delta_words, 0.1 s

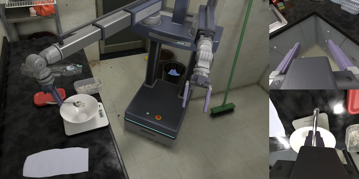R -320 761 684, 22 98 0, 0 0 100, 8. L 293 665 595, -21 57 -79, -97 0 25, 80. Camera 901, 4 69 72, 100 -5 0

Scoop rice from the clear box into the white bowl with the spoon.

R right 4 down 5 away 1 tipleft 9 close 8 L right 0
